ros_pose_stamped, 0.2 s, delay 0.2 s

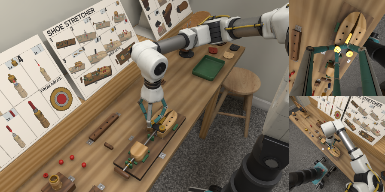R 424 -21 69, 0 0 -100, -98 20 0, 17, tips 0 -14 198, 14 8 199, -14 7 199. Base. Camera 125 551 835, 36 -62 -69, -87 -50 0
pose: {position: {x: 0.4244, y: -0.0210, z: 0.0689}, orientation: {x: -0.633, y: 0.774, z: 0.001, w: 0.002}}
gripper: {position: 0.0174}
thumb: {thumb_x: 0.0000, thumb_y: -0.0135, thumb_z: 0.1978}
index: {index_x: 0.0137, index_y: 0.0084, index_z: 0.1986}
middle: {middle_x: -0.0139, middle_y: 0.0073, middle_z: 0.1988}
base: {forward: 0.0000, left: 0.0000, turn_left: 0.000}

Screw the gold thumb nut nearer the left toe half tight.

pose: {position: {x: 0.4232, y: -0.0225, z: 0.0687}, orientation: {x: -0.363, y: 0.932, z: -0.003, w: 0.001}}
gripper: {position: 0.0231}
thumb: {thumb_x: 0.0000, thumb_y: 0.0091, thumb_z: 0.1890}
index: {index_x: -0.0204, index_y: -0.0075, index_z: 0.1826}
middle: {middle_x: 0.0209, middle_y: -0.0092, middle_z: 0.1819}
